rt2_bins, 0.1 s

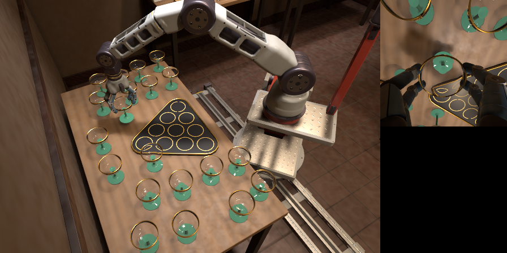R 515 -663 126, 0 0 -100, -88 47 0, 73, tips 18 -47 147, 18 42 147, -18 41 147, -18 -45 147. Base. Camera 1179 -32 927, -61 -28 -75, -39 92 -2

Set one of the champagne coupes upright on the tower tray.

0 136 142 129 128 128 136 137 128 128 128 128 128 128 128 128 128 128 128 128 128 128 128
